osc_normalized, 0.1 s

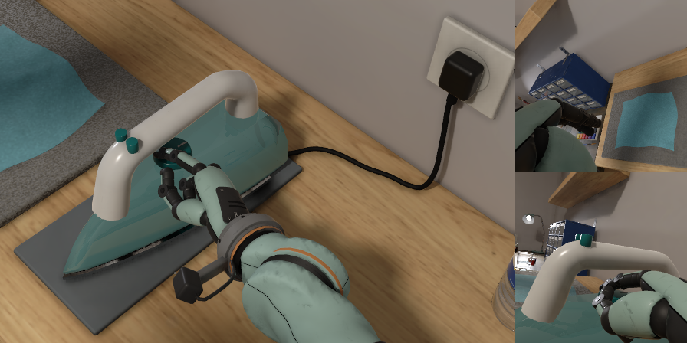R 598 -200 67, 34 66 -68, 91 -3 42, 0, tips 28 66 79, 24 92 102, 4 33 54. L 539 55 353, 0 0 -100, -100 0 0, 81, tips 13 10 103, 18 -89 104, 3 -90 105. Camera 124 -258 692, 64 -5 -77, -2 -100 5

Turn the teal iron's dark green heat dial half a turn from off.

[0.000, 0.003, 0.005, 0.000, 0.000, 0.000, 1.00, 0.000, 0.000, 0.000, 0.000, 0.000, 0.000, 0.000, 0.000, 0.000, 0.000, 0.000, 0.000, 0.000, 0.000, 0.000, -1.00, 0.000, 0.000, 0.000, 0.000, 0.000, 0.000, 0.000, 0.000, 0.000]
